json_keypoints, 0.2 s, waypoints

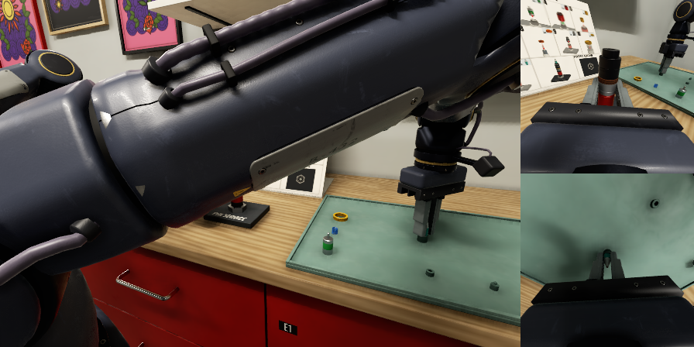R 557 -499 35, -1 0 -100, -70 71 0, 12. L 543 -100 82, 73 -68 0, -68 -73 0, 29. Base. Camera 16 -403 288, 87 40 -29, 41 -91 -3
{"right": {"points": [557.5, -498.7, 155.2, 568.1, -509.9, 35.2, 545.6, -487.1, 35.3]}, "left": {"points": [455.8, -17.6, 82.7, 526.6, -117.5, 82.3, 560.0, -81.8, 82.3]}, "base": [0.0, 0.0, 0.000]}

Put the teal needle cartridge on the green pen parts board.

{"right": {"points": [557.9, -498.6, 155.0, 573.9, -514.9, 35.0, 541.5, -482.2, 35.0]}, "left": {"points": [455.8, -17.5, 82.7, 536.4, -107.0, 82.5, 550.3, -92.1, 82.6]}, "base": [0.0, 0.2, 0.000]}
